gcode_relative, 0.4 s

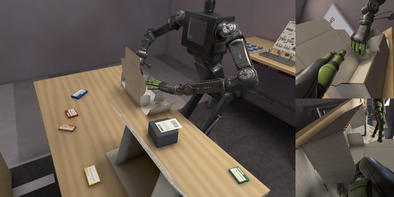R 484 -152 51, 70 -3 -71, 6 100 2, 0, tips 18 40 124, 22 53 126, 4 53 125, -13 52 121, -28 50 109. L 424 86 66, 30 -48 -82, -43 70 -57, 31, tips 57 -103 75, 27 -143 97, 4 -154 102, -18 -145 97, -35 -109 99. Base. Camera 1045 998 729, -44 -72 -53, -87 50 3

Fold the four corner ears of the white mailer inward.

T1 G91 G1 X-0.3 Y-0.7 Z-0.2 A0.0 B0.0 C0.0 S0.5
T1 M100 (thumb) -1.1 -0.1 -0.8
T2 G91 G1 X-0.3 Y-0.3 Z0.5 A0.0 B0.0 C0.0 S31.3
